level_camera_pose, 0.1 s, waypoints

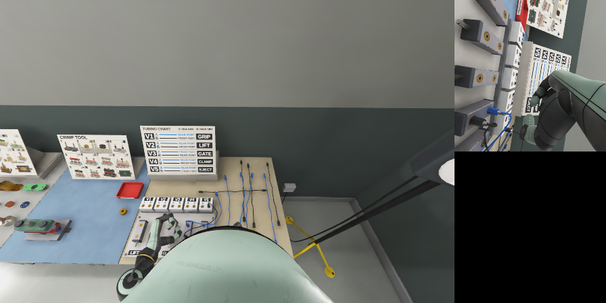R -225 755 223, 66 52 54, -59 -9 80, 9, tips 22 36 129, 24 76 130, 8 53 90, -13 49 79. Base. Head 0 49. Camera 903, 0 75 66, 100 0 0
R444689306566552554441491580009t500500500i500500500m500500500r500500500 B500500500 E500500

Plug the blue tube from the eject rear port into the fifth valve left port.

R444687306564557552444487582010
